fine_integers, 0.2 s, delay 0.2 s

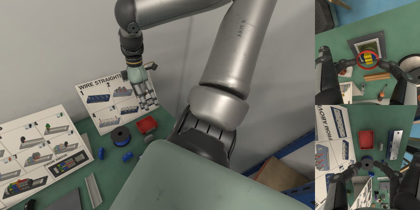R 353 -399 263, 0 0 -100, -90 44 0, 26, tips 0 -23 145, 23 102 129, 0 21 147, -23 102 129. L 575 441 61, 8 -10 -99, 74 68 0, 46, tips 0 33 129, 23 -92 138, 0 -30 131, -23 -82 143. Base. Head -63 43. Camera 92 -73 589, 33 -65 -69, -89 -46 0
35314,-39943,26293,16572,-26629,-2,2644,0,-2289,14499,2303,10236,12940,0,2126,14670,-2303,10247,12935,57463,44085,6052,12168,27706,-827,4561,0,3283,12887,2303,-9160,13826,0,-3048,13141,-2303,-8233,14337,0,0,0,-10939,7564

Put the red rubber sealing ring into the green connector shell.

35251,-39882,26332,16575,-26635,-19,2635,0,-2282,14506,2303,10252,12971,0,2202,14663,-2303,10250,12952,57823,44027,5487,12473,28799,-415,3099,0,2971,12773,2303,-9160,13845,0,-2452,12946,-2303,-8224,14344,-2,-3,-3,-10930,7564
